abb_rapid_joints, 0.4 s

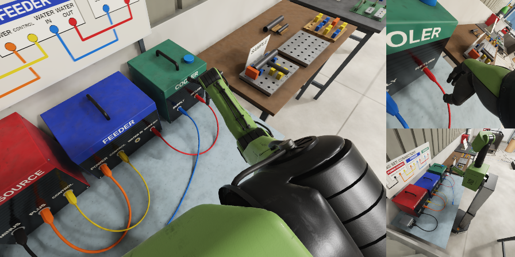R joints 21 26 76 -78 56, 547 -420 132, -2 11 -99, 49 -86 -11, 32, tips 16 23 124, 23 70 126, 6 70 125, -10 40 66. Torso joints 909. Base. Head -33 58. Camera 108 -38 800, 44 -29 -85, -55 -84 0
MoveAbsJ [20.6,25.6,75.7,-78.1,55.7], vmax, fine, tool0;
g_MoveTo 31.7;
Set_thumb [15.8,23.4,123.9];
Set_index [23.5,69.8,125.6];
Set_middle [6.1,70.4,125.2];
Set_ring [-9.9,40.0,65.9];
Set_torso [909.0];
Set_base [0.0,0.0,0.0];
Set_head [-33.0,58.0];

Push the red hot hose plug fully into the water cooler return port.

MoveAbsJ [19.4,26.9,75.7,-77.2,73.5], vmax, fine, tool0;
Set_thumb [16.2,23.8,124.0];
Set_index [24.0,70.3,125.5];
Set_middle [6.1,70.0,125.2];
Set_ring [-9.9,40.1,65.6];
